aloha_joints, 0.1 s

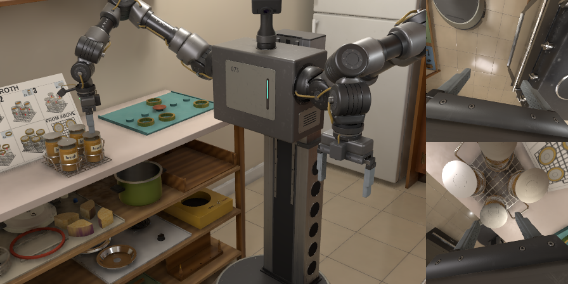R joints -32 135 7 109 -47 25 -18, 448 -494 139, 0 0 -100, -45 -89 0, 76. L joints -10 125 11 117 -72 30 128, 375 510 228, 0 0 -100, 0 100 0, 110. Torso joints 690. Base. Camera 1330 1070 801, -64 -67 -39, -71 70 -4
[-0.170, 2.190, 0.186, 2.035, -1.250, 0.528, 2.236, 1.00, -0.552, 2.352, 0.130, 1.910, -0.824, 0.430, -0.309, 0.69, 0.690, 0.000, 0.000, 0.000]

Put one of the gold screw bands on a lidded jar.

[-0.167, 2.191, 0.187, 2.039, -1.251, 0.528, 2.239, 1.00, -0.436, 2.294, 0.047, 1.986, -0.860, 0.401, -0.367, 0.72, 0.690, 0.000, 0.000, 0.000]
